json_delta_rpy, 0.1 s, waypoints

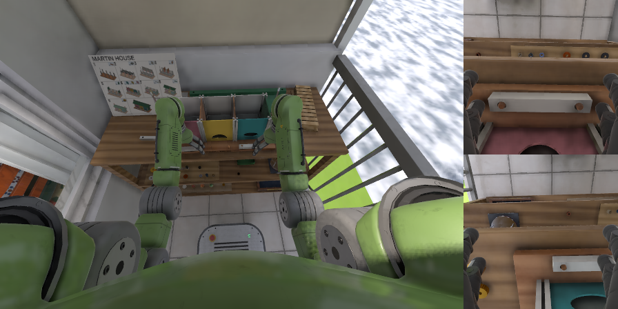R 467 -199 73, 0 0 -100, 0 100 0, 126, tips 19 -74 147, 18 74 146, -18 74 146, -18 -74 147. L 504 189 42, -3 0 -100, 1 100 0, 126, tips 19 74 146, 18 -74 146, -18 -73 147, -18 73 147. Base. Camera 100 -3 676, 50 -3 -86, -5 -100 0

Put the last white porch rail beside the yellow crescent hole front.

{"right": {"position": {"x": -0.1, "y": 0.0, "z": -0.2}, "thumb": {"thumb_x": 0.0, "thumb_y": 0.1, "thumb_z": 0.0}, "index": {"index_x": 0.0, "index_y": -0.5, "index_z": 0.2}, "middle": {"middle_x": 0.0, "middle_y": -0.5, "middle_z": 0.7}, "ring": {"ring_x": 0.0, "ring_y": 0.0, "ring_z": 0.7}}, "left": {"position": {"x": 1.1, "y": 10.5, "z": 52.5}, "rotation": {"roll": 0.0, "pitch": -0.1, "yaw": 0.0}, "grip": 0.98, "thumb": {"thumb_x": 0.0, "thumb_y": -6.5, "thumb_z": 0.0}, "index": {"index_x": 0.0, "index_y": 6.0, "index_z": 0.0}, "middle": {"middle_x": 0.0, "middle_y": 5.0, "middle_z": 0.0}, "ring": {"ring_x": 0.0, "ring_y": -5.5, "ring_z": 0.0}}, "base": {"forward": -0.3, "left": 0.8, "turn_left": 0.0}}
